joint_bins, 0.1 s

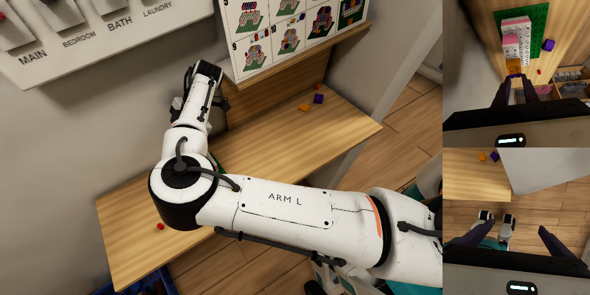R joints 117 52 -79 126 -56 106 -100, 297 -199 281, 0 0 -100, 0 -100 0, 128. L joints 99 57 -107 87 67 -103 -53, 478 516 119, -8 58 -81, -99 -15 0, 31. Torso joints 287. Base. Camera 81 463 652, 56 -13 -82, -39 -91 -13

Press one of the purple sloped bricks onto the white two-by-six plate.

128 128 128 128 128 128 128 255 129 128 129 128 128 127 127 85 128 128 128 128
